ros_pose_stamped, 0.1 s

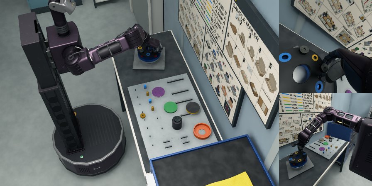R 538 30 116, 0 0 -100, 95 -30 0, 34, tips 13 16 104, 20 63 105, 6 62 105, -8 34 56, -18 33 50. Base. Camera 129 -1400 1577, 12 61 -78, 96 -28 -7
pose: {position: {x: 0.5381, y: 0.0299, z: 0.1159}, orientation: {x: -0.806, y: -0.592, z: 0.000, w: 0.000}}
gripper: {position: 0.0336}
thumb: {thumb_x: 0.0128, thumb_y: 0.0162, thumb_z: 0.1044}
index: {index_x: 0.0200, index_y: 0.0626, index_z: 0.1051}
middle: {middle_x: 0.0057, middle_y: 0.0624, middle_z: 0.1052}
ring: {ring_x: -0.0080, ring_y: 0.0339, ring_z: 0.0557}
little: {little_x: -0.0179, little_y: 0.0330, little_z: 0.0498}
base: {forward: 0.0000, left: 0.0000, turn_left: 0.000}

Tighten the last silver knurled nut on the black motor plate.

pose: {position: {x: 0.5380, y: 0.0294, z: 0.1154}, orientation: {x: -0.675, y: -0.738, z: 0.000, w: 0.001}}
gripper: {position: 0.0337}
thumb: {thumb_x: 0.0127, thumb_y: 0.0154, thumb_z: 0.1048}
ring: {ring_x: -0.0080, ring_y: 0.0340, ring_z: 0.0559}
little: {little_x: -0.0179, little_y: 0.0330, little_z: 0.0499}
